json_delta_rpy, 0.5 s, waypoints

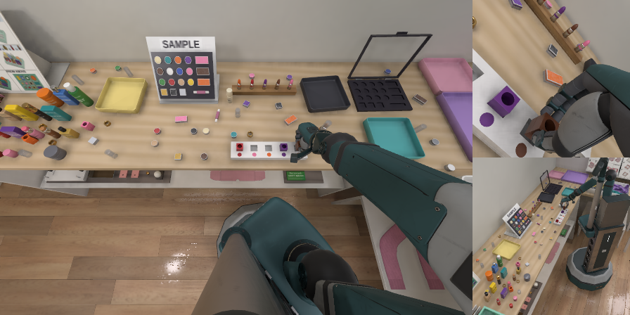R 323 280 57, 8 -6 -99, 60 80 0, 20, tips 15 29 124, 20 64 126, 4 65 125. Base. Head 52 69. Camera -25 217 606, 23 28 -93, 78 -62 0

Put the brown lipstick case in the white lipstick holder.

{"arm": {"position": {"x": -1.6, "y": 0.4, "z": -1.8}, "rotation": {"roll": 0.3, "pitch": 1.2, "yaw": -1.7}, "grip": 0.05, "thumb": {"thumb_x": 1.7, "thumb_y": 15.9, "thumb_z": -4.9}, "index": {"index_x": 0.5, "index_y": -12.5, "index_z": -4.0}, "middle": {"middle_x": 0.1, "middle_y": -3.2, "middle_z": -1.1}}}
